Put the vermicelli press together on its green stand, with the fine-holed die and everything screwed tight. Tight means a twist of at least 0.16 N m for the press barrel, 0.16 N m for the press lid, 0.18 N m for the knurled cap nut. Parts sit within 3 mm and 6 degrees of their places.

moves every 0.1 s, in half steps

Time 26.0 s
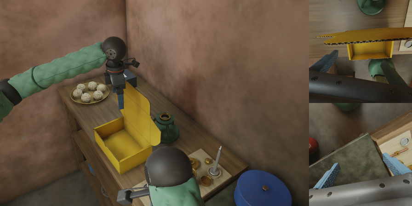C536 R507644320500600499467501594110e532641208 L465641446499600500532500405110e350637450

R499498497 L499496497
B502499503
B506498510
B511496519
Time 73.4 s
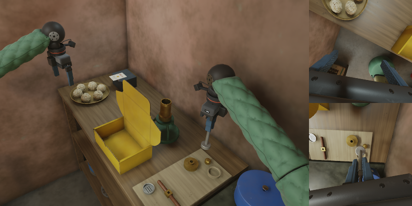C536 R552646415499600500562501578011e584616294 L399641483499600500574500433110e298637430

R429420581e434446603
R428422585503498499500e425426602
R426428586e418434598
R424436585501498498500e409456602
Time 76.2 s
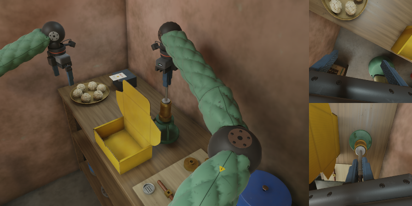C536 R515632461500600500560500580011e546599339 L399641483499600500574500433110e297635430

R499522495
R499532495
R499542495e490528517
R499548497e489530514
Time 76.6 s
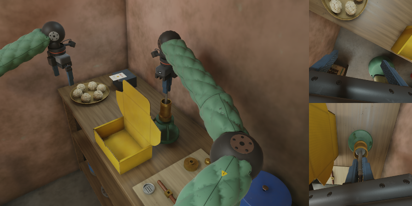C536 R516641461500600500560500580011e548603339 L399641483499600500574500433110e297635429

R499548497
R499538497
R499524497
R499514495
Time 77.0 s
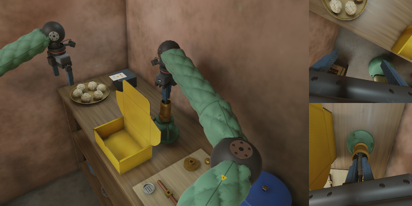C536 R516649461500600500560501580011e548608339 L399641483499600500574500433110e297635430

R499506495
hold
hold
hold
R499498497499500502520
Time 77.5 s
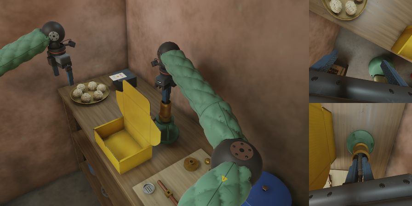C536 R516650461500600500560500580011e549609339 L399641483499600500574500433110e297635430

hold
hold
hold
hold
R500496496
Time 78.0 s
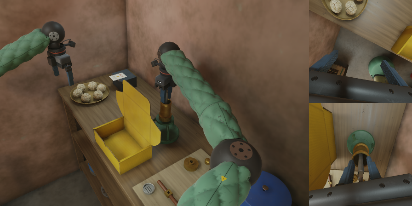C536 R515650461499600499560501580031e549609339 L399641483499600500574500433110e297635430

R500486496500498500507
R500466496500496500500
R502438492500478500516
R505414487500446500500e479464511
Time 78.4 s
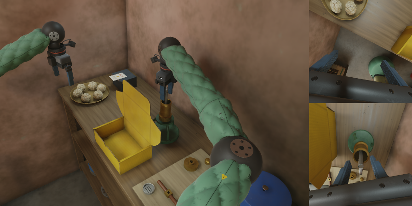C536 R516643461499600499553501585055e548606339 L399641483499600500574500433110e297635430

R514406473500424500515e491460499
R525414454502416501500e512468484
R536446435501410503510e536492468
R545480420499404502500e553514454
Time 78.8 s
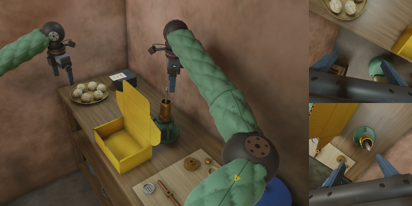C536 R520626452499600500492500600080e554598331 L399641483499600500574500433110e297635430

R549520410500402500500e565532441
R546548411500400500500e566544437
R541564415499398502500e559554440
R539576419499396502500
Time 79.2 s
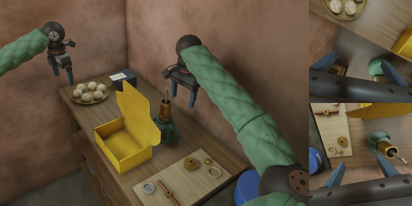C536 R530635433500600500424500565080e571606314 L399641483499600500574500433110e297635430

R537584426500398500500
R533590433500396500500e540562449
R527594439497396501500e531558456
R525598443497396501500e526564460
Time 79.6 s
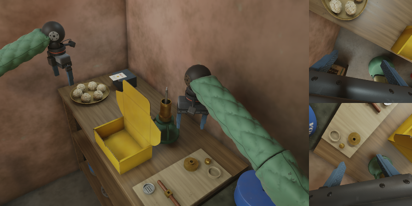C536 R537655418500600499400500491080e581619300 L399641483499600500574500433110e297635429

R520598454500400500500e519562465 Le512510507
R517598464502404501500e514554473
R510582476500420500500
R504554486500444500500
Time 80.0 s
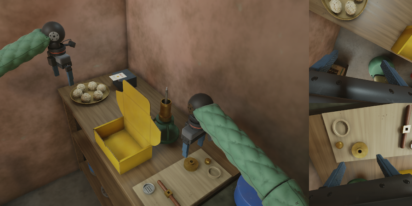C536 R541676410500600500430500429080e585629292 L400641483499600500574500433110e297636430

R502530492500466500500
R500510496
R499500497
hold
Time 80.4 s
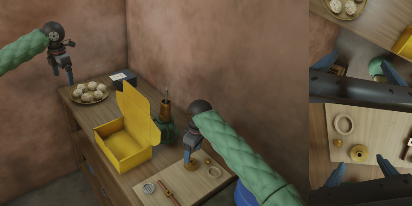C536 R541681409500600499441500419080e585632291 L399641483499600500574500433110e297636429

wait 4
R498496499
hold
hold
hold
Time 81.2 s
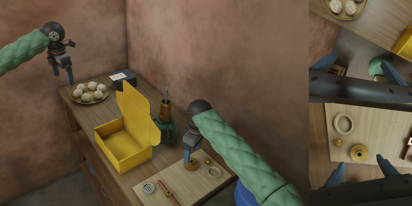C536 R541680410500600499441500419080e585632291 L399641483499600500574500433110e297636430

R502518497502500501500
R507540497502500501495
R507554497
R501554498
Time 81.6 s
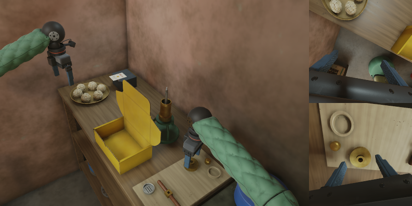C536 R542690410500600500441500419075e585636291 L399641483499600500574500433110e297636430

R498542499
R499524497e494510510
R502508497e496504507
hold
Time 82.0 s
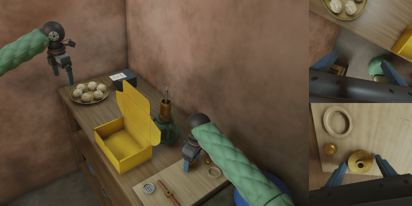C536 R542695410500600500441500419075e585639290 L399641483499600500574500433110e297635429

R499498497
R498498499500500500460
R499498497500500500460
R501496498503500499460
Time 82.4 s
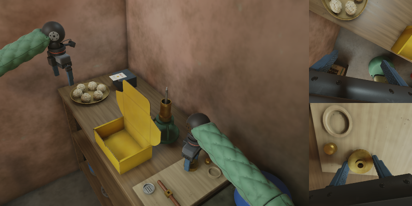C536 R542695410500600500441500419060e585639291 L399641483499600500574500433110e297636429

R501496498503500499490
R499496497500500500490
R499498497500500500490
hold
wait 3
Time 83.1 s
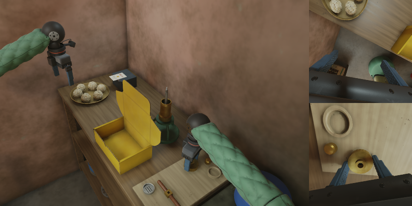C536 R542695410500600501441500419060e585639290 L399641483499600500574500433110e297636429

R499476497500496500500
R498452499500490500500
R495422509500470500500
R489400519500446500500e488452532
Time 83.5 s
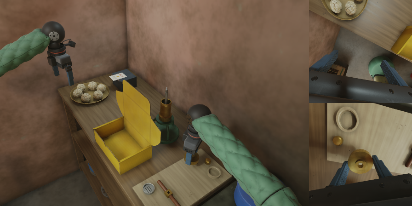C536 R541683411500600500456500410060e585635292 L399641483499600500574500433110e297636429

R482386531500426500500e480446546
R477380542500414500500e470444562
R473380554500408500500e461442570
R469384561503408499500e453442575
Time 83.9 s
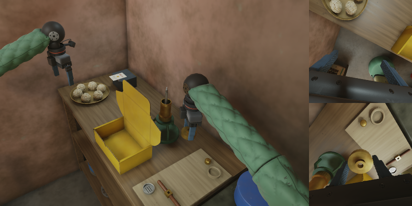C536 R536659422499600500520500402060e580621302 L399641483499600500574500433110e297635429

R465390567503410499500e445448581 Le514512508
R461388574500408500500e432448590
R458398578500410500500e423452594
R454404585503408499500e412456597
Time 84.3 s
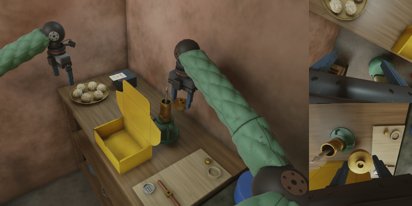C536 R527635440499600499579500438060e567608319 L399641483499600500574500433110e297636429

R453416586503412499500e404456594
R454430582503418499500e400460590
R457456572503430499500e406476579
R466484557503444499500e421494567
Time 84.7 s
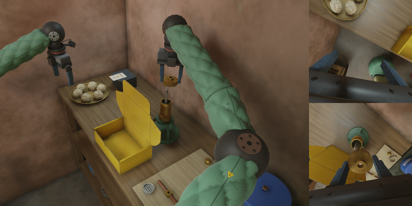C536 R518624458499600499600501492060e549599336 L399641483499600500574500433110e297636430

R482510534503460499500e449508542
R494524515503470499500
R500518500500484500500
hold
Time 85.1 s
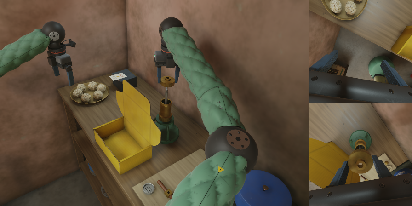C536 R516628462499600500599501511060e545601340 L400641483499600500574500433110e298636430

hold
hold
R499498497
hold
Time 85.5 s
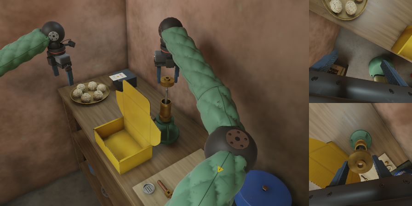C536 R516628462499600500599501510060e544601341 L399641483499600500574500433110e297636430

R500498496
R500498496
hold
hold
hold
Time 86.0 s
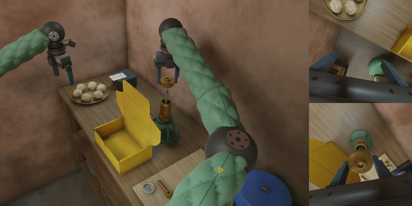C536 R516628462499600500599501510060e545601341 L399641483499600500574500433110e297636430

R500506496
R500518493503500499500
R501526494
R503528495
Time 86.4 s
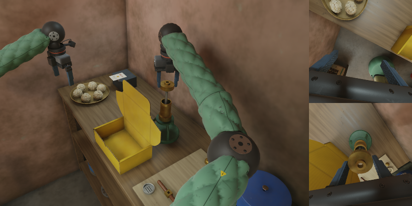C536 R516633461500600501599500510060e546604340 L399641483499600500574500433110e297636430

R499528495
R499526495
R499526495
R500528496
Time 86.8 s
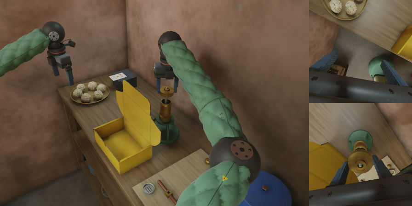C536 R516640461500600501599500510060e548608339 L399641483499600500574500433110e297636430

R500536496e490524513
R499542497e489526514
R499540497e489528510
R500532496e489524510
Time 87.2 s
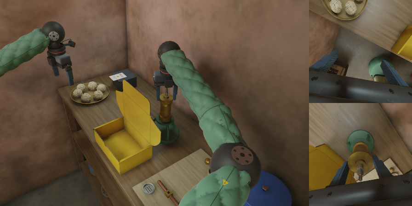C536 R516650461500600501599500510060e549612339 L399641483499600500574500433110e297636430

R500516496
R499506497500504500500
R500502496500524500500
R499502495499548502500
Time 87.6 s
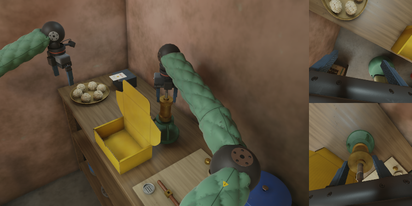C536 R516652461500600501600500497060e550614339 L399641483499600500574500433110e297636430

R499502495499574502500
R499502495499594502500e485508514
R499502495499606502500
R500502496501610503500e487510511
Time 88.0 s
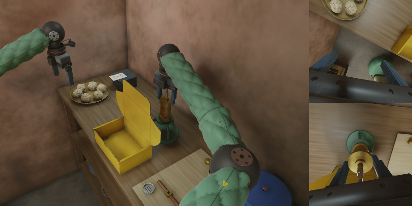C536 R516652461500600501573500432060e549614339 L399641483499600500574500433110e297635429

R501502494501610503500
R501500494501610503500e487510513
R501500494501608503500
R500500493502606501500
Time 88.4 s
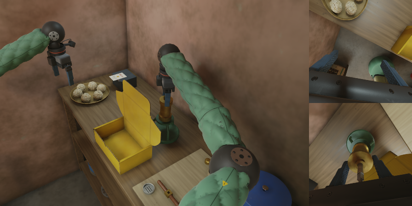C536 R516652461500600501499501400060e549614339 L399641483499600500574500433110e297635429

R500500493502604501500e488506509
R500500493502604501500 Le512514507
R500500493500608500500
R500500493500610500500
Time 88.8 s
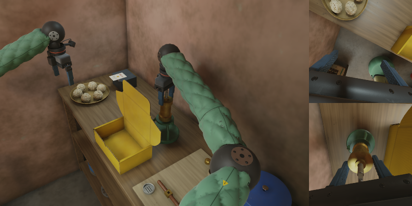C536 R516652461500600501427501431060e549614339 L399641483499600500574500433110e297636430

R500500493500610500500
R500500493499606502500
R498500492499606502500e484508516
R498500492499608502500
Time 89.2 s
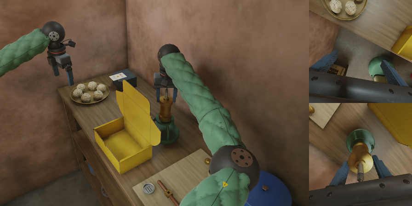C536 R516652461501600501400501506060e549615339 L399641483499600500574500433110e297636430

R498500492499610502500
R498500492499610502500e484508511
R497500493499612502500 Le512508507
R497500493500610504500
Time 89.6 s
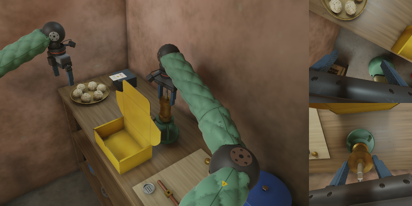C536 R516652461501600500438501578060e549614339 L399641483499600500574500433110e298636430

R497500493501612503500
R497500493501610503500
R497500493501610503500e487514511
R497500493501612503500
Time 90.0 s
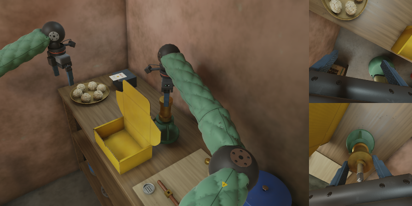C536 R516652461501600499517500599060e549615339 L399641483499600500574500433110e297636430

R497500493502612501500e488510509
R498500496502610501500
R498500496502596501500
R498500496502574501500e488508509
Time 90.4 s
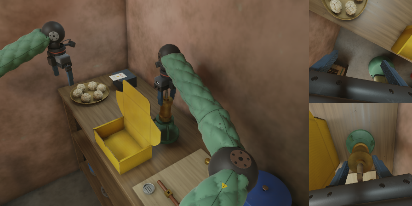C536 R516652461500600500580500560060e549616339 L399641483499600500574500433110e297636430

R498498496502544501500
hold
R499498495500504500500
hold
R500494496
hold
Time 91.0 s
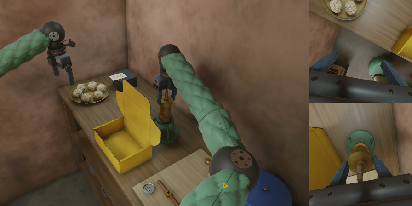C536 R516652461499600500587501549060e549616339 L399641483499600500574500433110e297636430

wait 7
R500496496500500500514
R500496496500500500511
hold
hold
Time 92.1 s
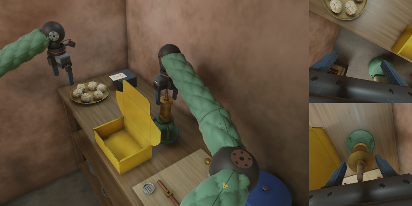C536 R516652461499600500587501549071e549616339 L399641483499600500574500433110e297636430

R499498497500492500500
R499500497500466500500
R498502496501436498500
R498500496501414498500e485504514
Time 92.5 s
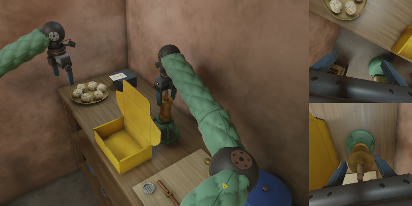C536 R516653461500600500571500570071e549617339 L399641483499600500574500433110e297636430

R499496497500402500500
R499494497500396500500
R499498497500396500500e484504511
R499496497500394500500
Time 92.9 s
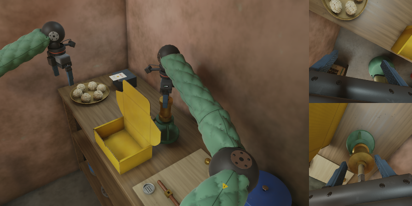C536 R515653461500600500503500600071e549616339 L399641483499600500574500433110e297636430

R500494496500394500500
R500496496500396500500e485502514
R500498496500394500500
R500496496501394498500
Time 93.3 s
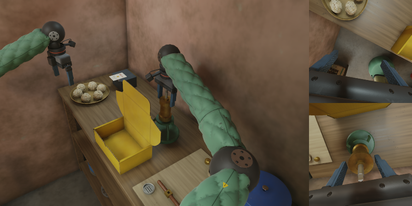C536 R515652461500600500429500570071e550616339 L399641483499600500574500433110e297636430

R501498498501396498500e483502513
R501494498500396500500
R499494497500396500500
R499496497500396500500e484504511
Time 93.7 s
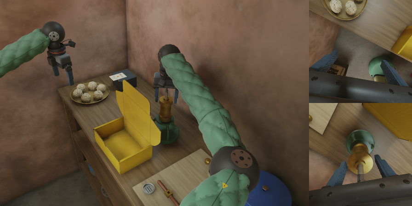C536 R515652461500600501400500498071e549616339 L399641483499600500574500433110e298637430

R500498496501396498500
R502496497501396498500
R499496497498396499500e481504517
R499498497498396499500
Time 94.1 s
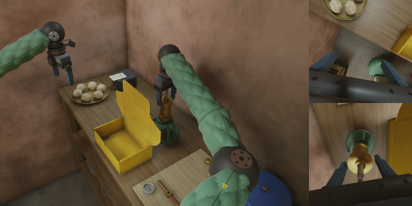C536 R516652461500600501432501427071e549615339 L399641483499600500574500433110e298636430

R499498497500394500500e484502511
R500500496500394500500
R502494497501410498500
R499494497502434501500
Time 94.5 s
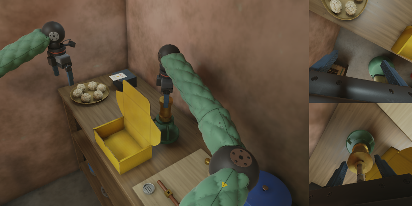C536 R516652461500600501501501400071e549615339 L399641483499600500574500433110e298637430

R499496497500460500460
R500496496500482500460
R499496497500496500460
R500498496500502500490
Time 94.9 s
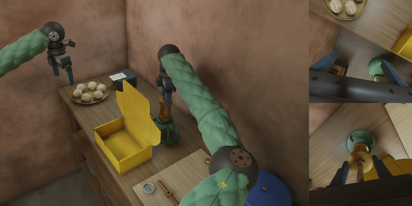C536 R516652461500600500520500402060e549616339 L399641483499600500574500433110e297636430

R500496496502512501490e488500509
R500496496500534500490
R500496496500562500500
R500496496500588500500
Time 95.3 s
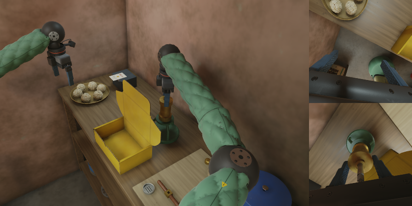C536 R516652461500600501495501400060e549615339 L399641483499600500574500433110e298637430

R500496496500604500500e485506514
R499496495500608500500
R500496493500610500500e485504514
R500498493500608500500
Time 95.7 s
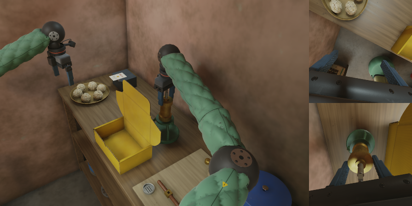C536 R516652461500600501425501434060e549615339 L399641483499600500574500433110e297635429

R500498493500610500500e485506514
R498496492500610500500
R498496492500610500500e485506510
R498498492499610502500
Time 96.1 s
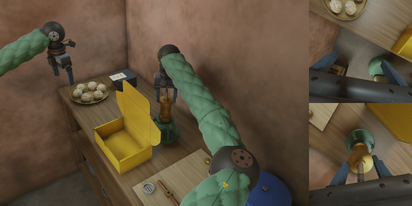C536 R516652461501600501401501512060e550615339 L399641483499600500574500433110e297636430

R498498492499610502500e484508516
R498498492499610502500
R498498492499610502500e484508511
R497498493501610503500
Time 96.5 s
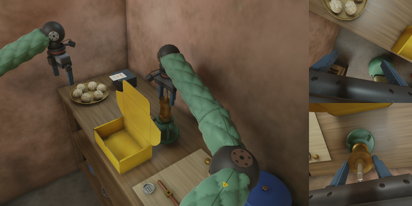C536 R516652461501600500442500582060e549615339 L399641483499600500574500433110e297636429

R497498493501608503500
R497498493501608503500e486508512
R497498493501610503500
R497498493502610501500
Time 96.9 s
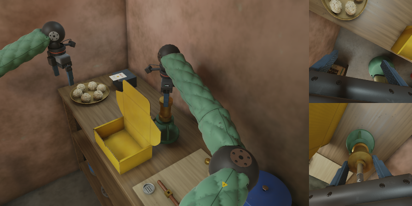C536 R516653461500600499520501598060e549616339 L399641483499600500574500433110e297636430

R498498496502610501500e485506514
R498498496502598501500
R498498496502578501500
R498498496502550501500
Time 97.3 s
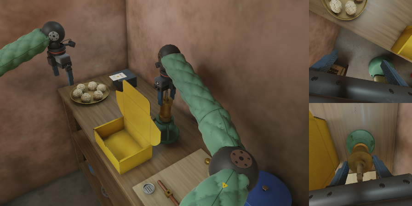C536 R516653461500600500580500560060e549616339 L399641483499600500574500433110e297635429

R498498496500522500500
hold
hold
R500496496
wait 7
R500496496500500500514
R500496496500500500511
hold
hold
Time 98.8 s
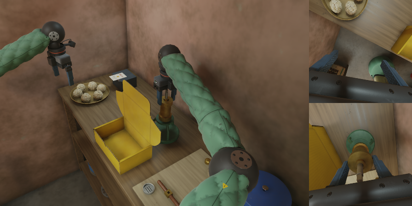C536 R516653461499600500585501552060e549617339 L399641483499600500574500433110e297635429

hold
hold
hold
R499498497500482500500
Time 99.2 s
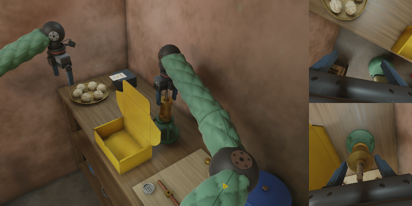C536 R516652461499600500585501552071e549617339 L399641483499600500574500433110e297635430

R497498498501452498500
R498498496501426498500
R499496497500404500500e485502510
R501496498500394500500
